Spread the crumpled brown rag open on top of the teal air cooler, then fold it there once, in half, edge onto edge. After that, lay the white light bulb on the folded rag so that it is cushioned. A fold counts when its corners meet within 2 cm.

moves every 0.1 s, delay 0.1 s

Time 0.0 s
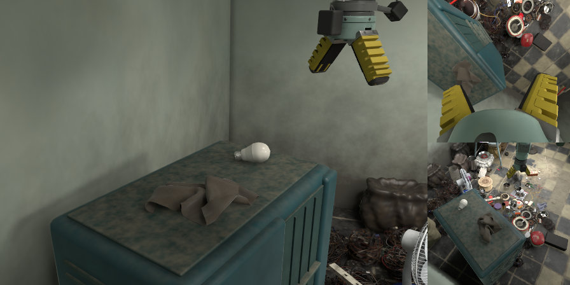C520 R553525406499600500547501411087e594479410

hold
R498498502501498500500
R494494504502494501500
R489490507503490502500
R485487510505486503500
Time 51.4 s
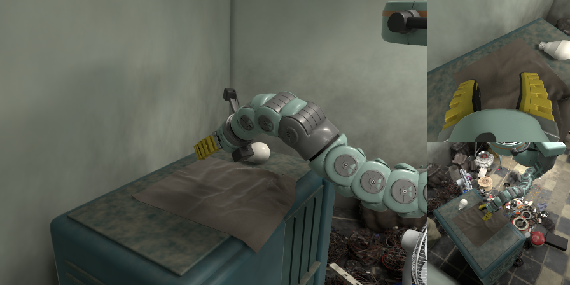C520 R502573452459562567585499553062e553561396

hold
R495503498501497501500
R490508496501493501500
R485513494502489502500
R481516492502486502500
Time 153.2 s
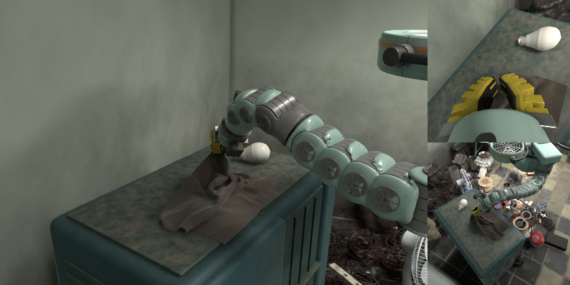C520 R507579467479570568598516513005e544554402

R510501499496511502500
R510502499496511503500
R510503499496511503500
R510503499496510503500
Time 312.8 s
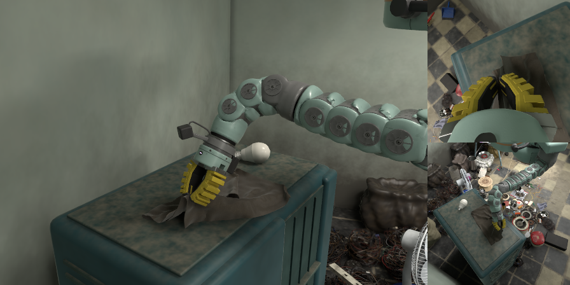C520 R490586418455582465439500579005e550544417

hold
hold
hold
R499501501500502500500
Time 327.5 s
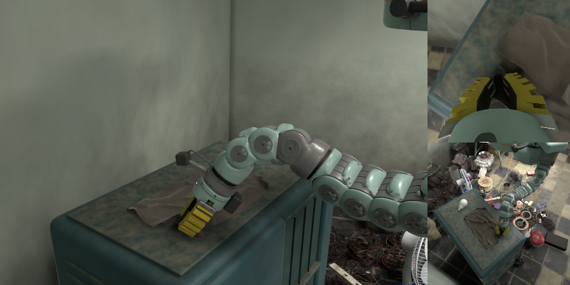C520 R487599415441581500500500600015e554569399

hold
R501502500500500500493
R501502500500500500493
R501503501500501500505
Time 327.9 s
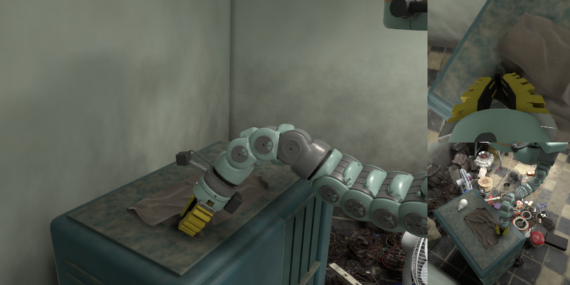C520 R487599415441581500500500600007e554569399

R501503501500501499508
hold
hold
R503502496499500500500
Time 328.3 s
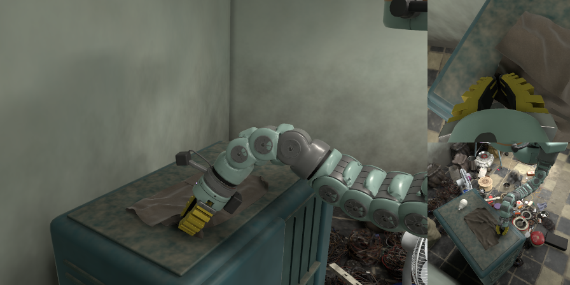C520 R487599415441581501501499600007e554569399

R505503489
R506502487500500500497
R507502487
R507503487
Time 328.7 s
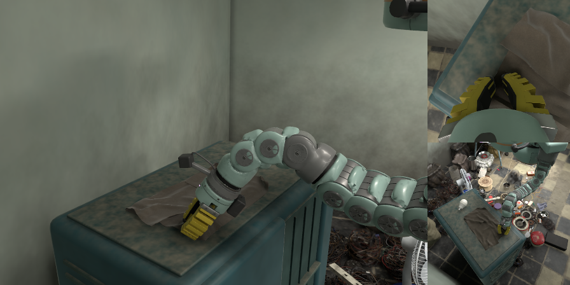C520 R489599411441581501501499600013e557572398

R507502487
R506500488
R505495490
R503482494499499500500
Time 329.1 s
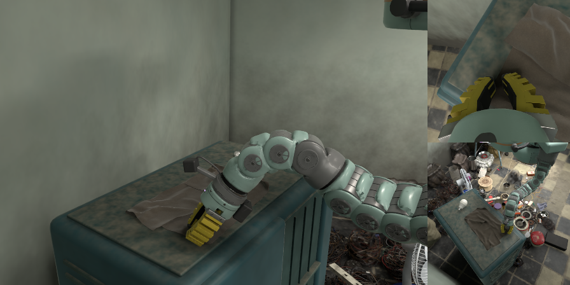C520 R491598406441581501501500600014e559573397

R499469498499497501500
R490464503499494504500
R483465505500490507500
R483472505500490506500
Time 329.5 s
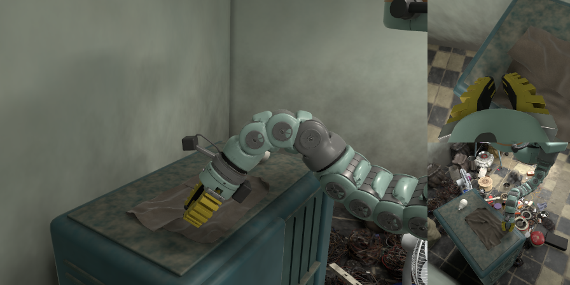C520 R489586407438578496494500600014e557567399

R488480504499493505500
R494490503499496503500
hold
hold
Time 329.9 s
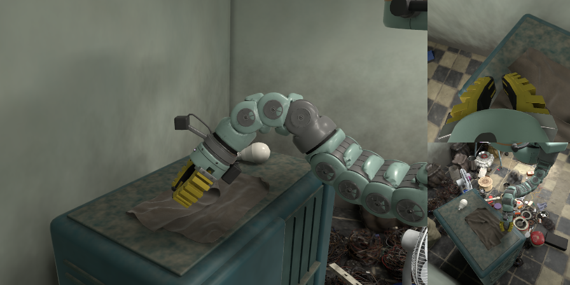C520 R484579408434575489484500599014e553560402

R492506506501504501508
R484513512501508501527
R479518516501510501500
R476519519502512502500
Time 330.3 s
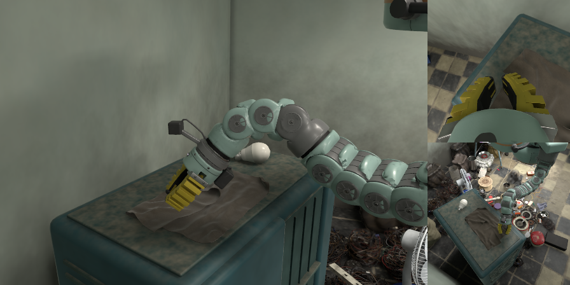C520 R478584413433574496493500600016e549560399

R477520518502512502534
R481518515502510502500e485496493
R484516513502509502518e488496496
R489515509501506501500
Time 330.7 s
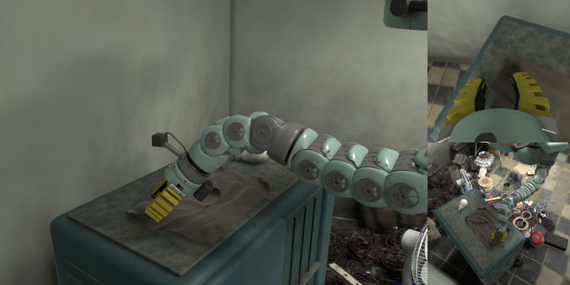C520 R470591419432573506506498600047e543558396

R495514505501504501500
R499514503
R500516500
R499509500
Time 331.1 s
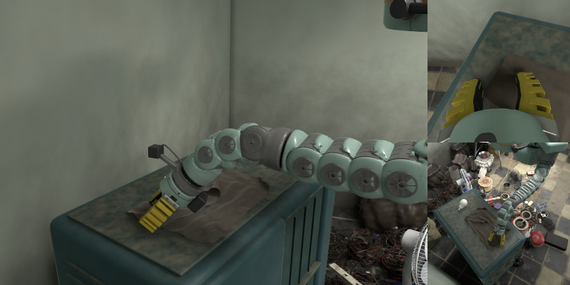C520 R468598421432572510511497599054e541557396

R500503500
hold
hold
R500502500500500500492
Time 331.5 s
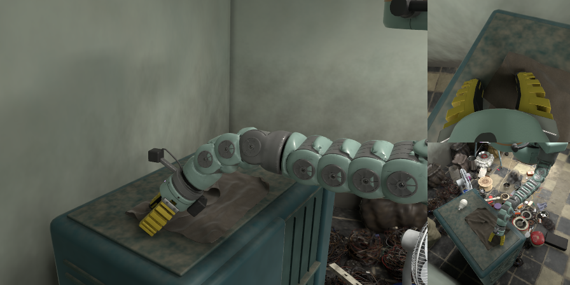C520 R468599421431572510511497599054e541558396

hold
hold
hold
hold
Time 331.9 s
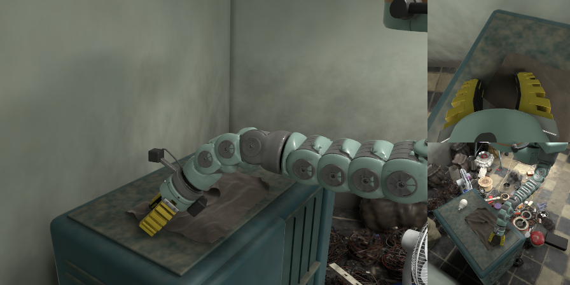C520 R468599420431572509511497599051e541558396

hold
R501503501501500499495
R501502502
R501502504500500500494
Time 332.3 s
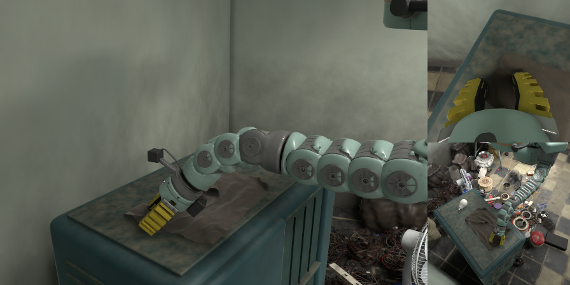C520 R468599420431572510511497599046e540558396

R502502505
R502502504501501500494
R501502503
R501502503500500499490
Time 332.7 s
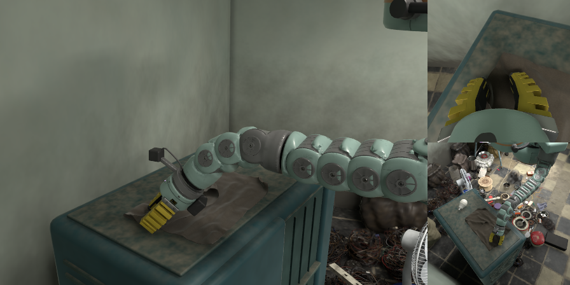C520 R468599421431572510511497599038e541558397

R501502504500500499490
R502502504500500500505
hold
hold
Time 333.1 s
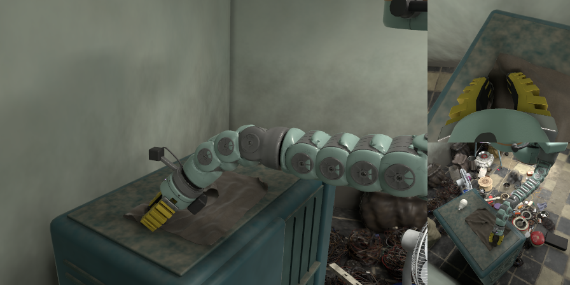C520 R468598422431572509511497599029e540556397

hold
hold
R500501500500500500497
hold
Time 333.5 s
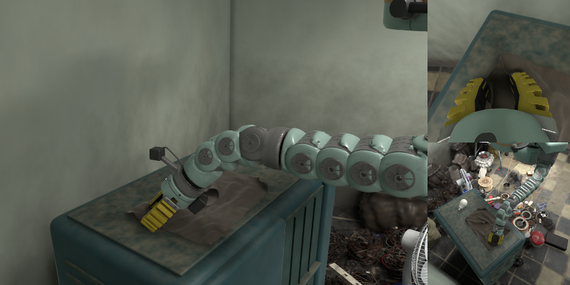C520 R468599423431572510511497599039e541557398

hold
R500501499500500500490
hold
R500502500500500500497
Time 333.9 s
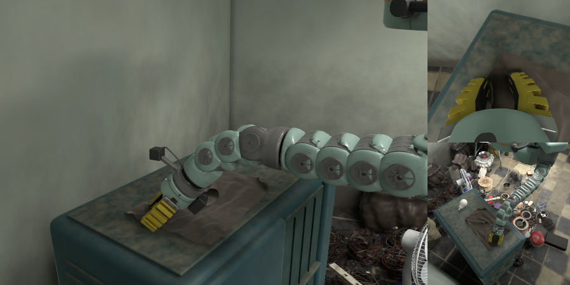C520 R468598422431572510511497599032e540556398

hold
R501501500500500500497
R501501500
R500501501
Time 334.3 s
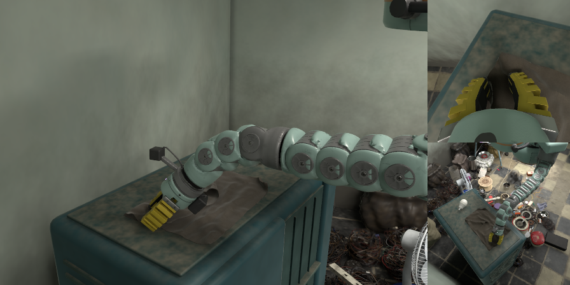C520 R468599423431572510511497599034e541557398

R500501502500500500494
R501501502
R501501501503497499500
R501500500505495499494
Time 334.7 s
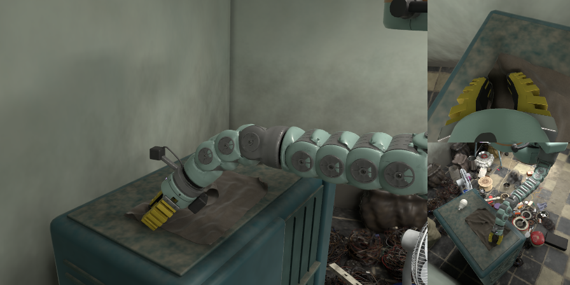C520 R468598423431572510510496599030e540556398

R501500500505495499500
R501501500504496499493
R501501499503497499500
R501501500502499500492
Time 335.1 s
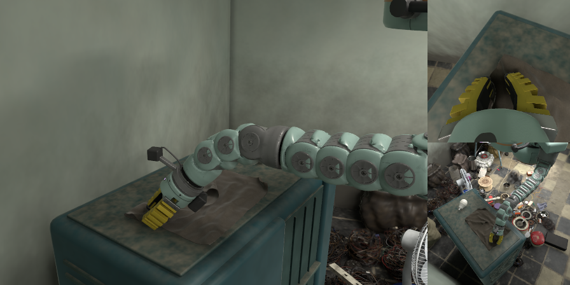C520 R468598422432572510503490599022e540556398

R501502499
R501501499500500500493
R501501498
R500500499501500500493
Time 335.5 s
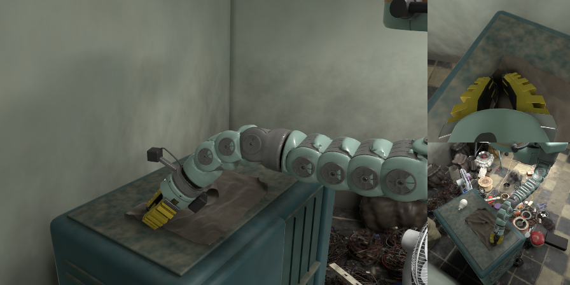C520 R468598421431572510503490599013e541558397

R500500498501500500494
R500499499
R499498498500500500495
R499497497
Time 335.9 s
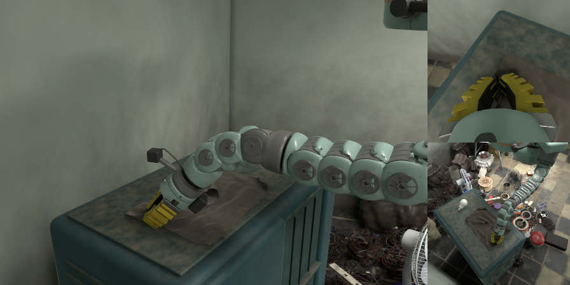C520 R468598421431572510503489599004e541559396

hold
hold
hold
hold
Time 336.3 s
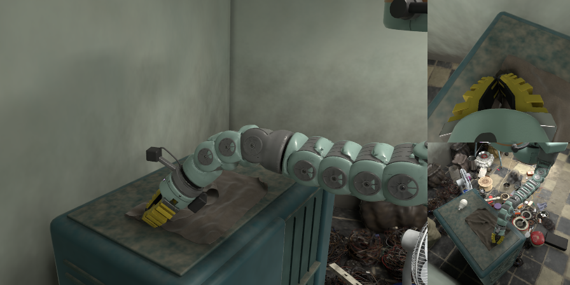C520 R468597420431572510503489599001e541559396

hold
hold
hold
hold
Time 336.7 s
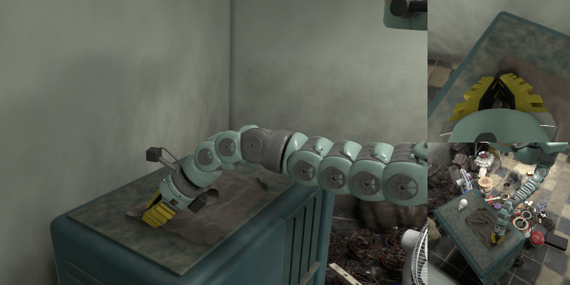C520 R468597420431572510503489599000e541559396

hold
hold
hold
hold
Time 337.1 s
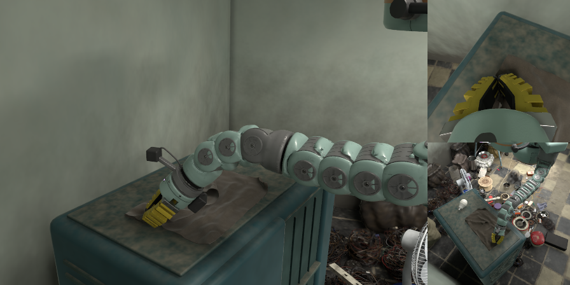C520 R468597420431572510503489599000e541559396

hold
R500499500
R501495501499501500500
R502491501498502501500
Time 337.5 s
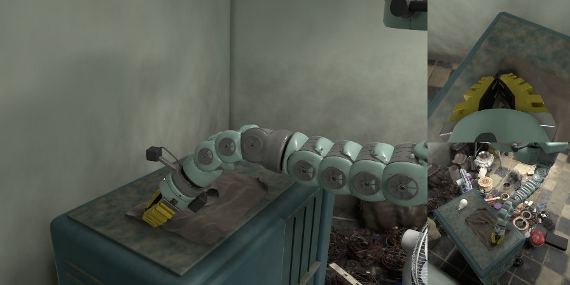C520 R468597420431572510503489599000e541558396

R502489500498502501500
R502490499498502501500
R501488501
R502489502499502501500
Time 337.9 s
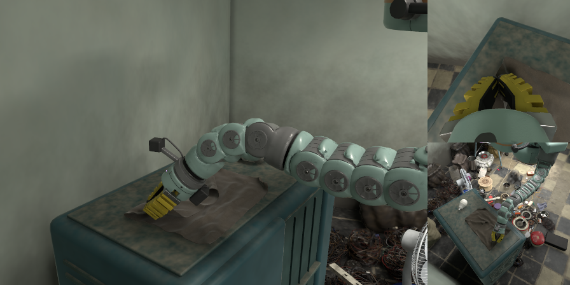C520 R469592420431571510506492599000e542559396

R502488501498502501500
R502490500498502501500
R500493501
R500498500
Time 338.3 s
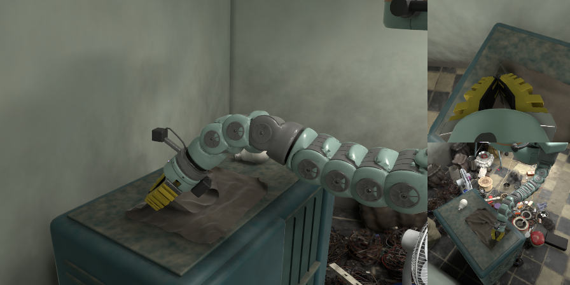C520 R470588421430571510509495599000e543558396

hold
hold
hold
hold
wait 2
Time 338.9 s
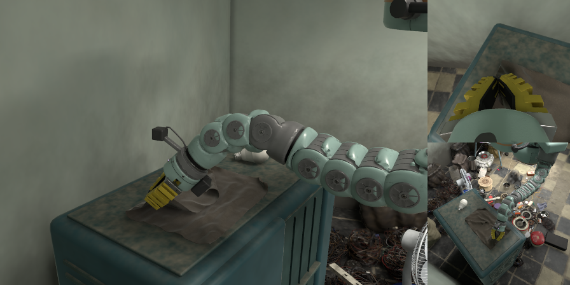C520 R470587421430571510509495599000e543558396

hold
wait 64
R504493500499499500500
R509486499
R512484498499499500500
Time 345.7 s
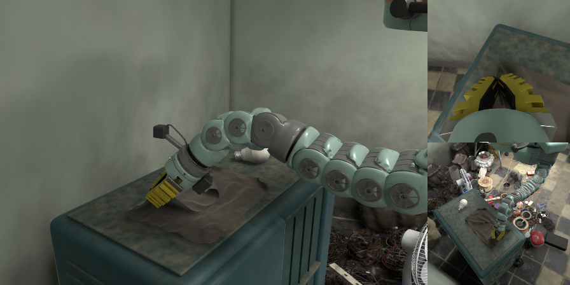C520 R471585421430571509509496600000e543557397

R513487495499498499500
R516492494498497499500
R518497492498497498500
R519501490498497498500
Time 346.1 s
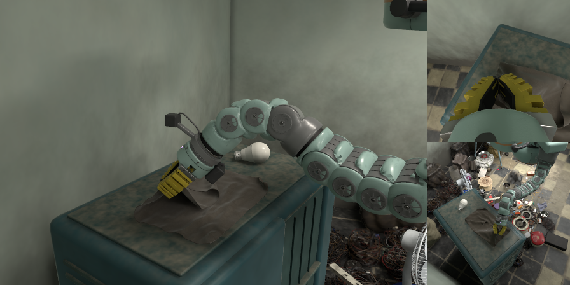C520 R478580419430571506506497600000e548559399

R518504489498497498500
R517506490498496498500
R516510491498496498500
R514510492499496499500
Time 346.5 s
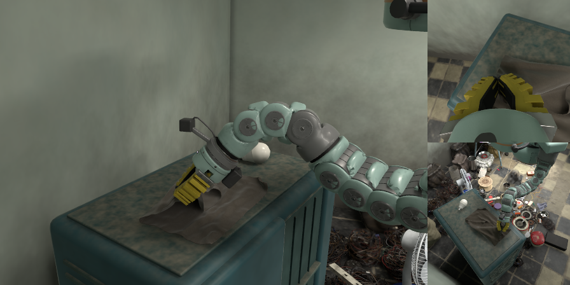C520 R486582414432573502501499600000e555564401

R513513492499496499500
R513514492499495499500
R512515492499495499500
R510515494500496498500e506514498
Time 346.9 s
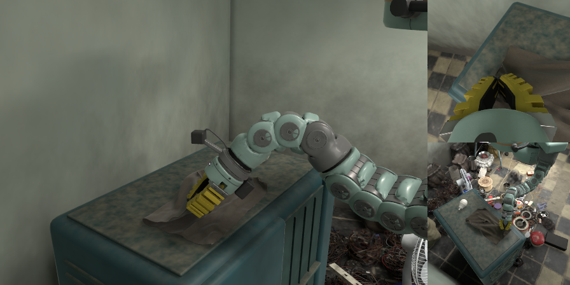C520 R491587411432574497495500600000e560569403

R508515494500497498500
R504513497500498498500
R502512499500500497500
R501507499500500498500
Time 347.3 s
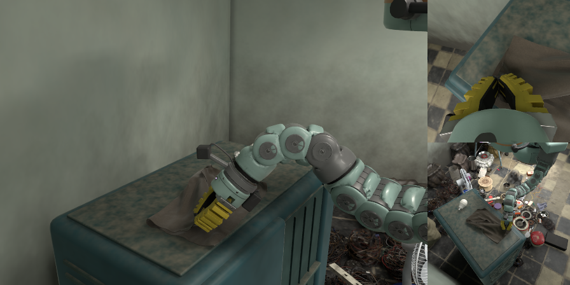C520 R494594409435576495492500600000e563574402

hold
hold
R500500500
hold
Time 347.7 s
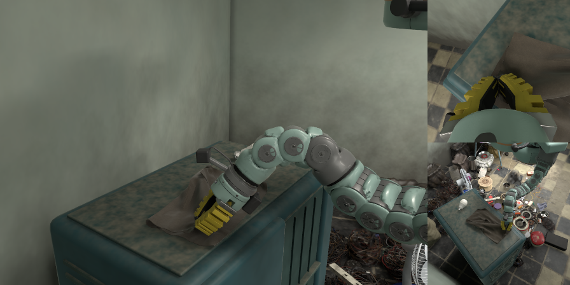C520 R494595409436576495492500600000e563575401

hold
hold
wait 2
R498503497
R497505495500500500510
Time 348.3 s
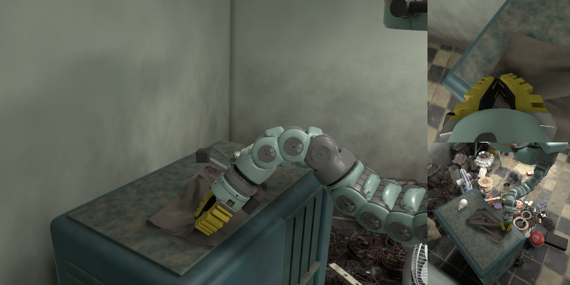C520 R494595409436576495492500600000e562575401

R497504495500500500506
R499502498
hold
hold
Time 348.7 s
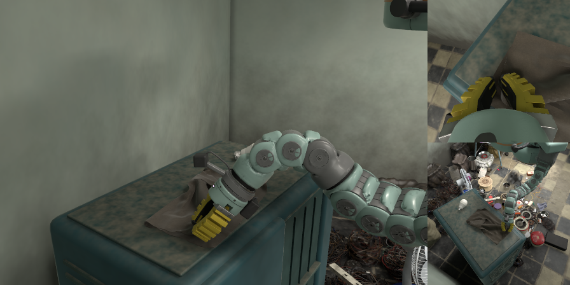C520 R493596407436576495491500600010e562576400

hold
R500500499500500500509
R500500498
R500500498500500500515
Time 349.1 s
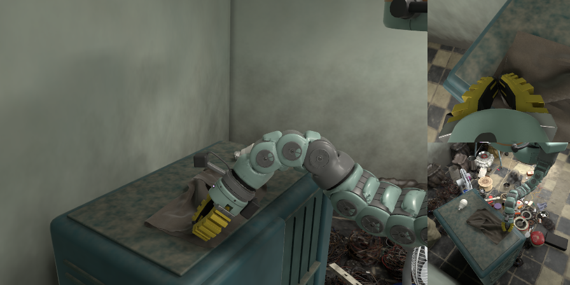C520 R493596407436576495492500600004e562576400

R500501498
R500501498500500499506
hold
R500500499500500500500
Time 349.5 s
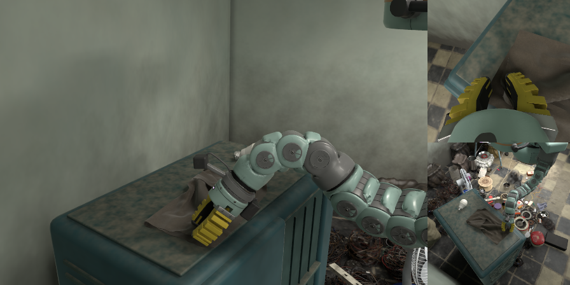C520 R493596406436577495492500600025e562576399

hold
R501499499
R501491499500500501500
R501484499500500503500
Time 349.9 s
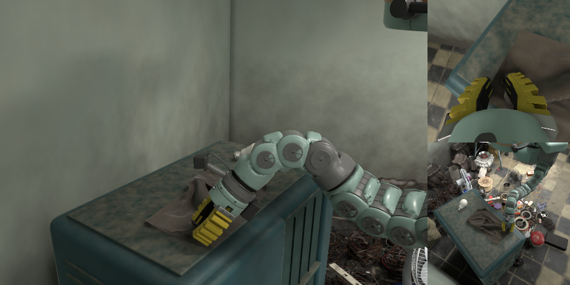C520 R494596406436577495492500600025e562576399

R501480501499501503500
R502480503499501503504
R504481509500504503500
R507483517500508502510
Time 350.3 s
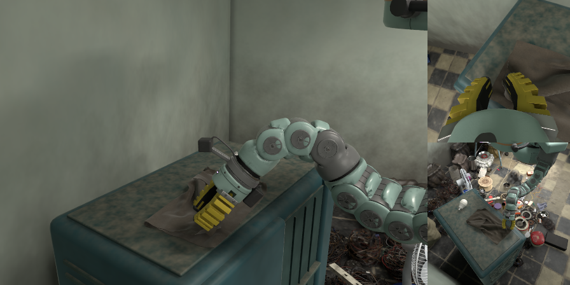C520 R494587406432573495493500600025e562573401

R511482528500512501500
R514481537500516501506e505491511
R514480540500518502500e500493506
R514481537500517502500e497493503
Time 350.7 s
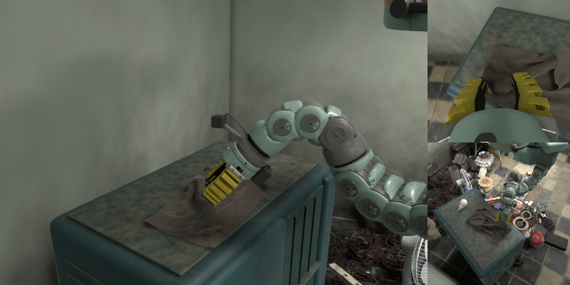C520 R500579420431572509514500599042e565570405

R511485530500513501500e497493502
R508490522500509500500e497494501
R504496511500505500500e499498500
hold
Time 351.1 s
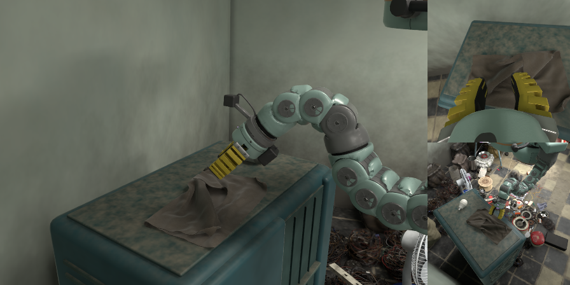C520 R504573431433571521530500595042e564567406

hold
R500500500
R500501501501501500507
R500506509501503499500
R498512518501506498518
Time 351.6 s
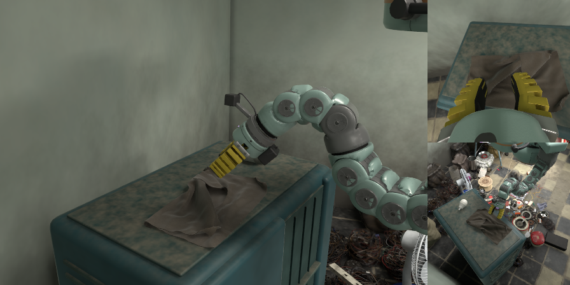C520 R504574431433571523532500595042e564567406

R497519529502510497500
R496523535503512496519
R497523534502511496500
R498520529502510497503
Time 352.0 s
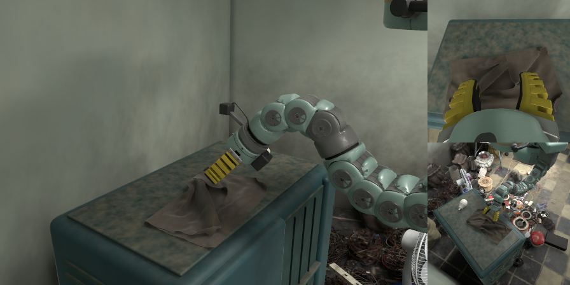C520 R503582443440574532544496590066e562568408

R498517520502507499500
R498515511502503500500
R498515507
R497515505
